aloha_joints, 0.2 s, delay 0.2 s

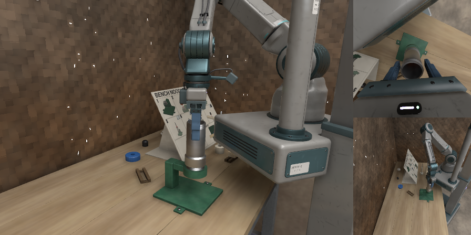R joints -24 46 76 140 -66 50 -94, 78 317 200, 0 0 -100, -90 43 0, 66. Torso joints 550. Base. Camera -492 561 390, 92 -30 -24, -31 -95 0
[-0.426, 0.800, 1.320, 2.449, -1.154, 0.868, -1.648, 0.60, 0.550, 0.000, 0.000, 0.000]

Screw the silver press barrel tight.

[-0.407, 0.864, 1.363, 2.449, -1.196, 0.932, -2.039, 0.60, 0.550, 0.000, 0.000, 0.000]
